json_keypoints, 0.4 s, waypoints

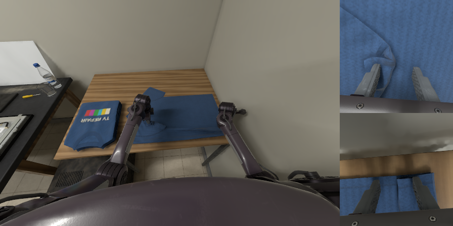R 469 -409 26, 1 -34 -94, -100 0 -1, 51. L 568 102 30, 10 0 -99, 99 0 10, 50. Base. Head -5 54. Camera 128 -8 691, 58 -5 -81, -9 -100 0
{"right": {"points": [467.9, -367.7, 138.5, 503.9, -408.6, 26.0, 433.4, -408.8, 25.6]}, "left": {"points": [555.9, 101.3, 148.9, 603.2, 101.9, 33.1, 533.6, 101.7, 25.9]}, "base": [0.0, 0.0, 0.000], "head": [-0.088, 0.943]}

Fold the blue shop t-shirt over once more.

{"right": {"points": [546.4, -365.2, 148.7, 581.7, -406.2, 35.9, 511.1, -406.0, 35.8]}, "left": {"points": [629.3, 96.0, 157.0, 688.4, 96.2, 46.8, 620.0, 96.1, 32.4]}, "base": [0.0, 0.2, 0.000]}
